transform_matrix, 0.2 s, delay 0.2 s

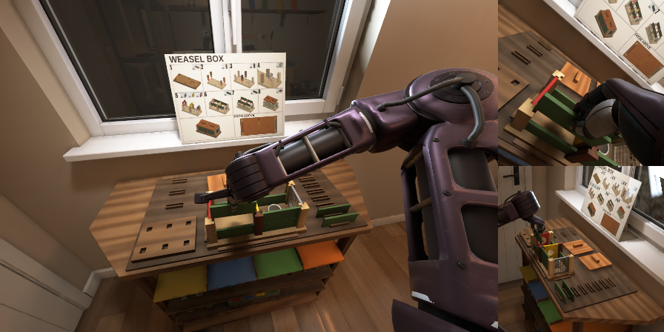R 439 -44 165, 3 8 -100, 100 -6 2, 4, tips 12 30 105, 20 46 106, 5 47 105, -8 35 50, -18 34 45. Base. Head -12 36. Camera 136 -20 510, 79 -17 -59, -21 -98 0
matrix: 0.053 0.998 0.027 0.439 0.995 -0.055 0.078 -0.044 0.080 0.022 -0.997 0.165; gripper: 0.004; thumb: 0.012 0.030 0.105; index: 0.020 0.046 0.106; middle: 0.005 0.047 0.105; ring: -0.008 0.035 0.050; little: -0.018 0.034 0.045
base: 0.000 0.000 0.000
head: -0.214 0.630

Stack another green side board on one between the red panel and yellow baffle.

matrix: 0.054 0.998 0.012 0.438 0.997 -0.055 0.056 -0.044 0.056 0.009 -0.998 0.159; gripper: 0.000; thumb: 0.013 0.037 0.103; index: 0.019 0.043 0.104; middle: 0.005 0.044 0.103
